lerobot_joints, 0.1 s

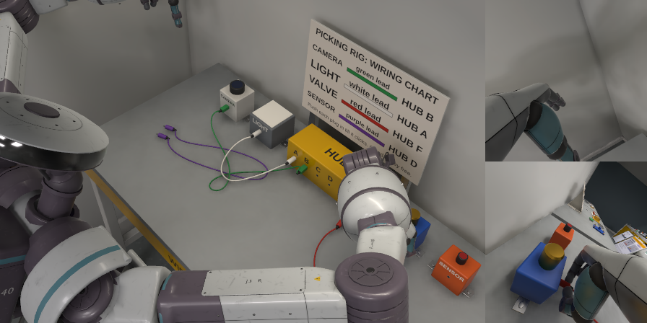R joints 142 50 -123 98 -104 99 -40, 747 -413 36, 0 0 -100, -8 -100 0, 0, tips 24 43 132, 27 71 135, 9 55 79. L joints 148 58 -104 91 69 -115 112, 756 516 276, 1 0 -100, 0 -100 0, 119, tips 22 14 152, 30 -130 154, 6 -130 154. Torso joints 358. Base. Camera -36 -740 1209, 44 50 -74, 75 -66 0
{"right_j1.pos": 141.6, "right_j2.pos": 49.6, "right_j3.pos": -123.4, "right_j4.pos": 98.3, "right_j5.pos": -104.1, "right_j6.pos": 98.5, "right_j7.pos": -39.9, "right_grip.pos": 0, "right_thumb_x.pos": 23.9, "right_thumb_y.pos": 42.8, "right_thumb_z.pos": 132.4, "right_index_x.pos": 27.2, "right_index_y.pos": 70.8, "right_index_z.pos": 134.6, "right_middle_x.pos": 8.9, "right_middle_y.pos": 55.4, "right_middle_z.pos": 78.7, "left_j1.pos": 148.3, "left_j2.pos": 58.2, "left_j3.pos": -103.9, "left_j4.pos": 90.5, "left_j5.pos": 68.8, "left_j6.pos": -114.7, "left_j7.pos": 111.5, "left_grip.pos": 100, "left_thumb_x.pos": 21.5, "left_thumb_y.pos": 13.6, "left_thumb_z.pos": 151.9, "left_index_x.pos": 29.9, "left_index_y.pos": -129.7, "left_index_z.pos": 153.6, "left_middle_x.pos": 5.8, "left_middle_y.pos": -130.2, "left_middle_z.pos": 154.5, "t1.pos": 358.4, "forward.pos": 0.0, "left.pos": 0.0, "turn_left.pos": 0.0}

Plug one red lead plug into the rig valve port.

{"right_j1.pos": 141.5, "right_j2.pos": 49.5, "right_j3.pos": -123.4, "right_j4.pos": 98.0, "right_j5.pos": -104.2, "right_j6.pos": 98.4, "right_j7.pos": -40.0, "right_grip.pos": 0, "right_thumb_x.pos": 25.0, "right_thumb_y.pos": 50.0, "right_thumb_z.pos": 129.6, "right_index_x.pos": 28.2, "right_index_y.pos": 64.1, "right_index_z.pos": 131.3, "right_middle_x.pos": 8.9, "right_middle_y.pos": 55.5, "right_middle_z.pos": 78.7, "left_j1.pos": 148.3, "left_j2.pos": 58.1, "left_j3.pos": -103.9, "left_j4.pos": 90.4, "left_j5.pos": 68.8, "left_j6.pos": -114.7, "left_j7.pos": 111.5, "left_grip.pos": 100, "left_thumb_x.pos": 21.5, "left_thumb_y.pos": 13.6, "left_thumb_z.pos": 151.9, "left_index_x.pos": 29.9, "left_index_y.pos": -129.6, "left_index_z.pos": 153.6, "left_middle_x.pos": 5.8, "left_middle_y.pos": -130.1, "left_middle_z.pos": 154.5, "t1.pos": 358.4, "forward.pos": 0.2, "left.pos": 0.0, "turn_left.pos": 0.0}
